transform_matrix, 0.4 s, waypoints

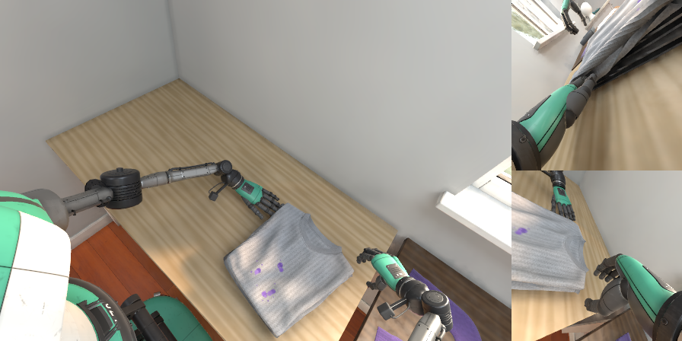R 642 -328 137, 9 13 -99, 54 83 16, 50, tips 15 14 124, 21 79 125, 4 79 125, -12 80 122, -27 82 109. L 613 85 -3, 17 -22 -96, -27 93 -26, 30, tips 55 -104 75, 26 -144 97, 4 -153 102, -18 -145 98, -40 -123 85. Base. Camera 198 -185 887, 49 36 -79, 69 -71 11
right matrix: -0.835 0.542 0.090 0.642 0.550 0.825 0.128 -0.328 -0.005 0.156 -0.988 0.137; gripper: 0.050; thumb: 0.015 0.014 0.124; index: 0.021 0.079 0.125; middle: 0.004 0.079 0.125; ring: -0.012 0.080 0.122; little: -0.027 0.082 0.109
left matrix: -0.949 -0.265 0.172 0.613 -0.300 0.928 -0.221 0.085 -0.101 -0.261 -0.960 -0.003; gripper: 0.030; thumb: 0.055 -0.104 0.075; index: 0.026 -0.144 0.097; middle: 0.004 -0.153 0.102; ring: -0.018 -0.145 0.098; little: -0.040 -0.123 0.085
base: 0.000 0.000 0.000

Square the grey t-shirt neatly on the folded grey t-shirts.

right matrix: -0.822 0.563 0.090 0.640 0.570 0.813 0.123 -0.329 -0.004 0.152 -0.988 0.136; gripper: 0.073; thumb: 0.015 0.000 0.124; index: 0.021 0.093 0.125; middle: 0.004 0.093 0.125; ring: -0.012 0.094 0.122; little: -0.028 0.094 0.107
left matrix: -0.950 -0.262 0.172 0.613 -0.296 0.930 -0.218 0.085 -0.103 -0.258 -0.961 -0.004; thumb: 0.056 -0.104 0.074; index: 0.028 -0.143 0.096; middle: 0.005 -0.154 0.102; ring: -0.018 -0.144 0.098
